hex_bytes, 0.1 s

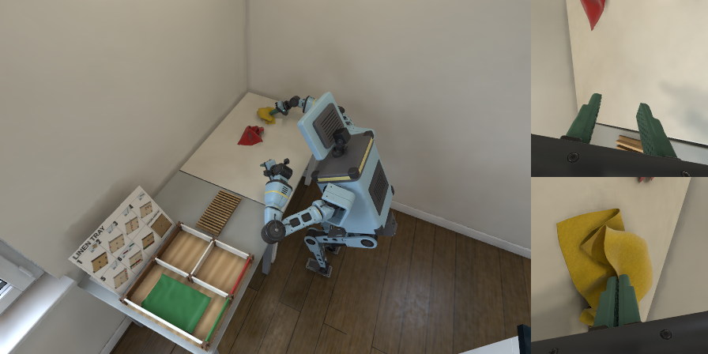R 95 1347 1748, -79 61 9, -61 -75 -23, 2. L 39 1211 1066, -44 64 63, 37 77 -52, 44. Base. Camera 2191, 3 77 64, 100 -4 0

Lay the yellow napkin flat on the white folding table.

80084D7AD7F07EC87EF66800800800800800800994800800800
